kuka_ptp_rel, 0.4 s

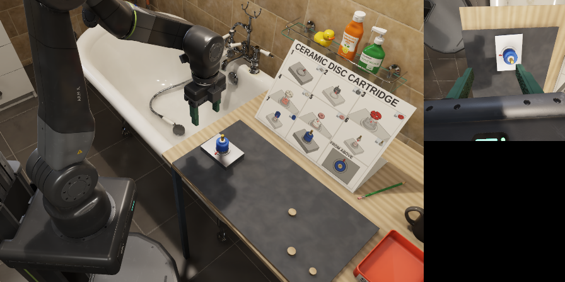R joints -50 23 100 0 57 -87, 365 266 202, 0 0 -100, 67 74 0, 70. Torso joints 491. Base. Camera 428 -449 903, -4 66 -75, 100 7 0

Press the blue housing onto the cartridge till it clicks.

END
